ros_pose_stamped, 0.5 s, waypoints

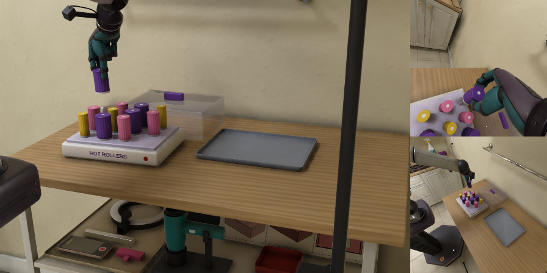R 547 -23 189, 0 0 -100, 72 70 0, 31, tips 15 22 124, 24 69 125, 6 69 125, -10 43 56, -22 42 51. Base. Camera -653 -699 488, 90 29 -34, 30 -95 -2
pose: {position: {x: 0.5470, y: -0.0228, z: 0.1885}, orientation: {x: 0.389, y: 0.921, z: -0.001, w: 0.001}}
gripper: {position: 0.0314}
thumb: {thumb_x: 0.0147, thumb_y: 0.0222, thumb_z: 0.1243}
index: {index_x: 0.0239, index_y: 0.0686, index_z: 0.1254}
middle: {middle_x: 0.0058, middle_y: 0.0686, middle_z: 0.1248}
ring: {ring_x: -0.0099, ring_y: 0.0430, ring_z: 0.0562}
little: {little_x: -0.0217, little_y: 0.0416, little_z: 0.0511}
base: {forward: 0.0000, left: 0.0000, turn_left: 0.000}

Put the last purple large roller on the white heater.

pose: {position: {x: 0.5471, y: -0.0208, z: 0.1579}, orientation: {x: 0.386, y: 0.922, z: 0.000, w: 0.001}}
gripper: {position: 0.0175}
thumb: {thumb_x: 0.0175, thumb_y: 0.0395, thumb_z: 0.1203}
index: {index_x: 0.0223, index_y: 0.0582, index_z: 0.1230}
middle: {middle_x: 0.0057, middle_y: 0.0635, middle_z: 0.1232}
ring: {ring_x: -0.0100, ring_y: 0.0429, ring_z: 0.0559}
little: {little_x: -0.0210, little_y: 0.0407, little_z: 0.0518}
base: {forward: -0.0001, left: 0.0001, turn_left: 0.000}
